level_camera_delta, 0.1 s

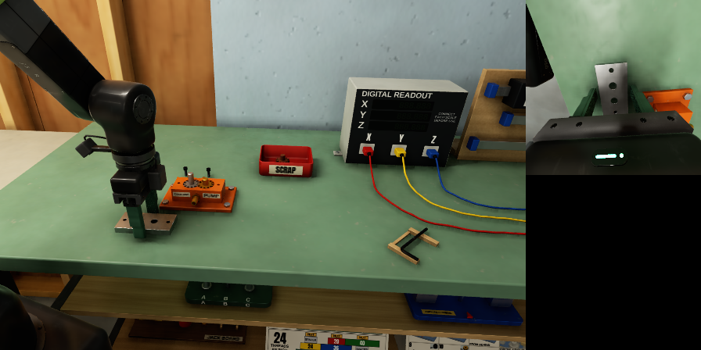R -214 399 529, 0 100 0, 6 0 100, 61. Camera 415, 1 49 87, 100 -2 0

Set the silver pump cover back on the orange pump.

R500500500500500500479
